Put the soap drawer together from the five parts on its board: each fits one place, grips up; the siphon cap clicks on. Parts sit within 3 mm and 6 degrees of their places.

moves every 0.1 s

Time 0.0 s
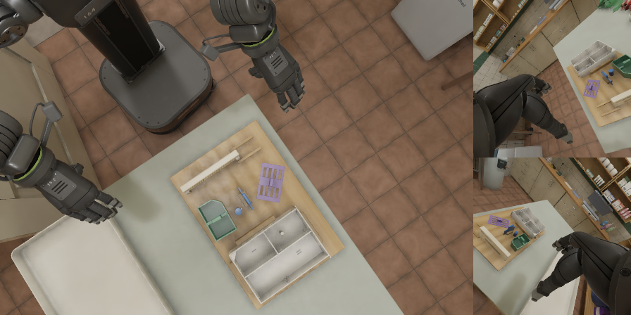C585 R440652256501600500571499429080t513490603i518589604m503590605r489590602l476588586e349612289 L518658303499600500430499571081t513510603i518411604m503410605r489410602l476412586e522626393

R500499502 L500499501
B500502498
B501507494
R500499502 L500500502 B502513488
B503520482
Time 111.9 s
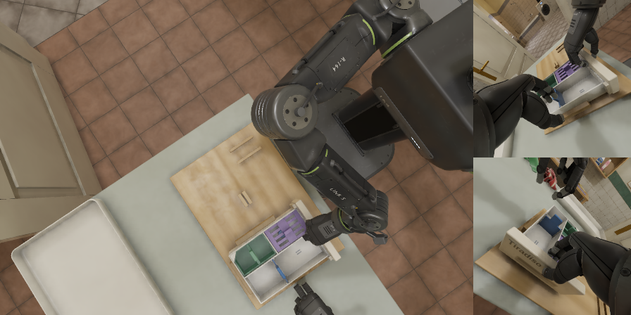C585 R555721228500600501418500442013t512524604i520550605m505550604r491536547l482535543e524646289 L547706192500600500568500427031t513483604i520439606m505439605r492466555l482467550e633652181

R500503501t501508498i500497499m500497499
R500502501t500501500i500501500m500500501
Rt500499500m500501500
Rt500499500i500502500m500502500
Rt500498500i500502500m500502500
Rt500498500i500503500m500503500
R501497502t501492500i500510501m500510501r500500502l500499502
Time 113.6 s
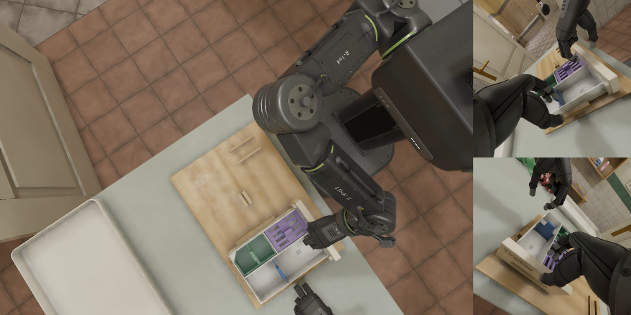C585 R555712228500600501418500442035t513515604i520563605m505563605r491534555l482533550e524638291 L547706192500600500568500427031t513483604i520439606m505439605r492466555l482467550e633652181

hold
R500499502
hold
R500499502t500497500i500503500m500503500 Lt500502500i500497500m500497500
R500494502t500492500i500509500m500509500 L501495501t500508500i500491500m500491500
R500489503t500486500i500514500m500514500 L503490500t500513500i500486500m500486500
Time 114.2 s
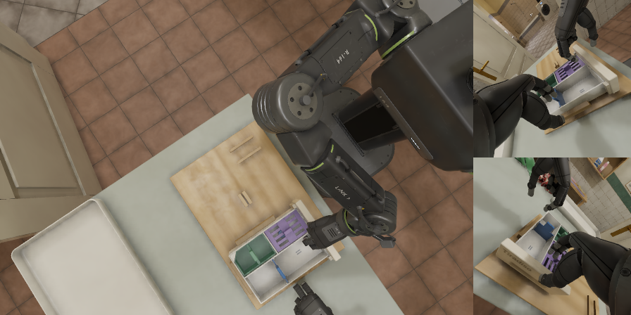C585 R555711228500600501418501442044t513511605i520568605m505568606r492534555l482533550e524638291 L547706192500600500568500427040t512487604i520434606m505434605r492466555l482467550e633652181

R500483504t500483500i500517500m500517500e501487505 L504485498t500517500i500483500m500483500e503493501
R499480506t500482499i500516500m500518500e501484507 L506482497t500519499i500483499m500482500e504492500
R499478507t500486499m500514500e500481509 L508481496t500516499i500486499m500485500
R498478509i500507499e500481510 L510482495i500491499m500490500
R498479511e501477512 L512484494500499500500t500505499
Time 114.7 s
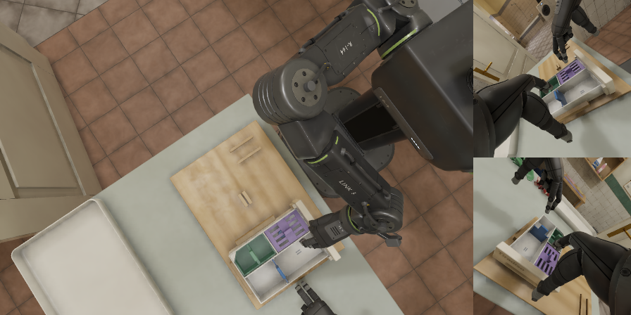C585 R554703230500600501418500442080t513489603i520588605m505590606r492534555l482533550e524632294 L549699190500600500568500427081t512510603i520411604m505411605r492466555l482467550e636649181

R497480513500499500500e504473514 L514484494500498500500
R497481515500497500500e505470516 L515484494500496500500
R496482517500496500500e505468519 L517485494500494500500
R495483520500495500500e505468522 L519486494500492500500
R494484522500494500500e504470525 L521488493500491499500
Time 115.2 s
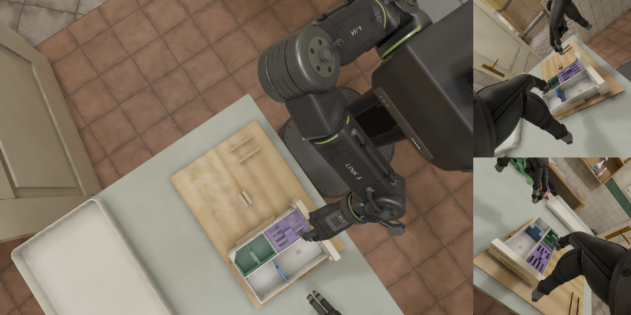C585 R552696236500600500421500439080t512489603i520589604m505590606r492534555l482533550e526620301 L556694187500600500573500432081t512511603i520412605m505410605r492466555l482467550e643648181

R494486524500492500500e499476528 L521489493500490499500
R495488526500491500500 L521490493500489499500
R494490526500491500500 L521492493500488500500
R494492525499491500500 L521494493500488500500
R494493523499492500500 L520496494500489500500
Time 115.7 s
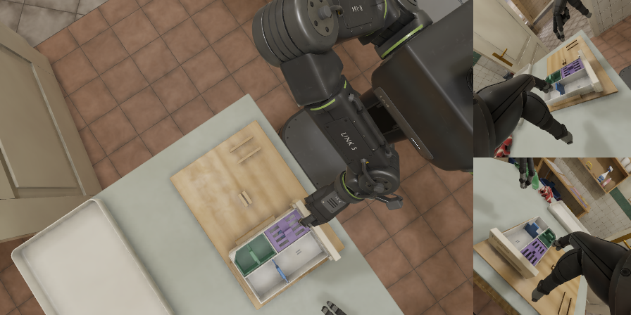C585 R550692246500600499429500430080t512489603i520589604m505590606r492534555l482533550e523613313 L564690183500600500583500444081t512511603i520412605m505410605r492466555l482467550e653649183

R496495521500493500500 L518497495500490500500
R497496515500495500500 L513498497500493500500
R499498509
hold
hold
hold
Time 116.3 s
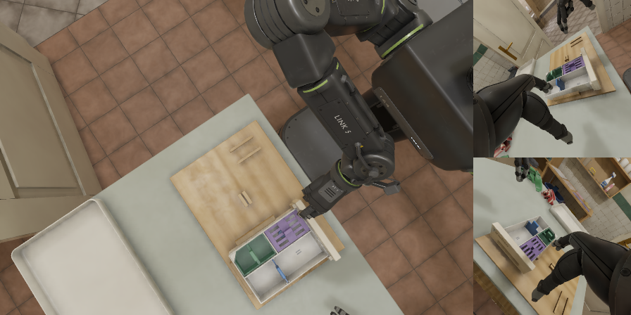C585 R549691250500600499433499426080t512489603i520589604m505590606r492534555l482533550e520613319 L568690182500600500587500451081t512511603i520412605m505410605r492466555l482467550e659651184

hold
hold
hold
L500499503
hold
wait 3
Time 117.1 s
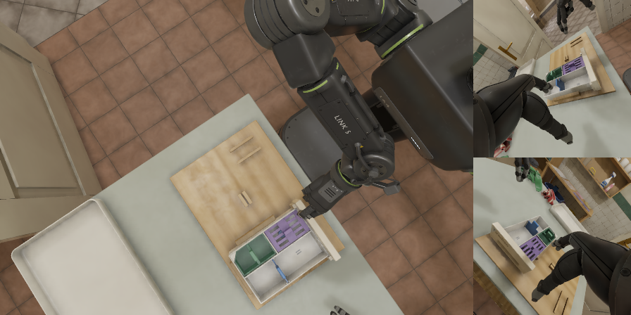C585 R549691250500600499433499426080t512489603i520589604m505590606r492534555l482533550e520613319 L568690182500600500587500450081t512511603i520412605m505410605r492466555l482467550e659651184

hold
hold
hold
hold
hold
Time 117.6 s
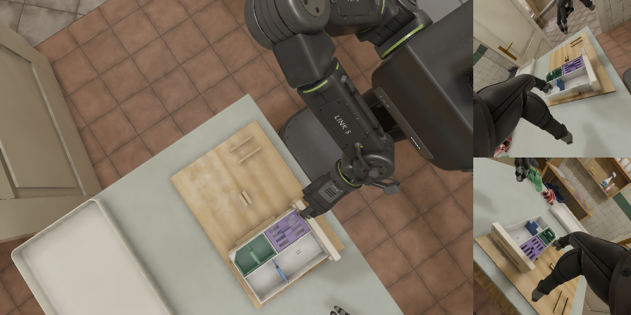C585 R549691250500600499433499426080t512489603i520589604m505590606r492534555l482533550e520613319 L568690182500600500587500450081t512511603i520412605m505410605r492466555l482467550e659651184

done
